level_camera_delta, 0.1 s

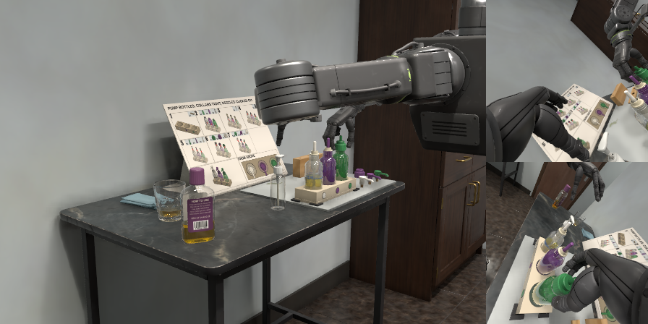R 284 252 1458, 3 100 2, -93 3 -35, 43, tips 12 11 105, 20 68 106, 5 68 106, -8 34 55, -18 33 49. L 84 176 1283, -7 77 64, 9 64 -76, 80, tips 13 7 104, 18 -86 105, 3 -85 106, -11 -86 103, -24 -86 87. Base. Camera 397, 0 20 98, 100 1 0

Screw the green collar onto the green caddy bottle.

R499499500497433501500t500500500i500501500m500500500r500500501l501500501 L500500500500500500499t501500500i500500500m500500500r500500500l500500500 B500500500
